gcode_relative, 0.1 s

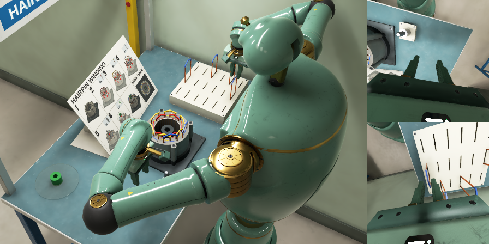R 285 -432 176, 0 0 -100, 100 1 0, 18. L 329 207 221, -1 0 -100, 0 100 0, 44. Base. Camera -148 823 1334, 31 -59 -74, -87 -49 2

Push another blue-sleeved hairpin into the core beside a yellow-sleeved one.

T1 G91 G1 X0.0 Y-0.2 Z-5.9
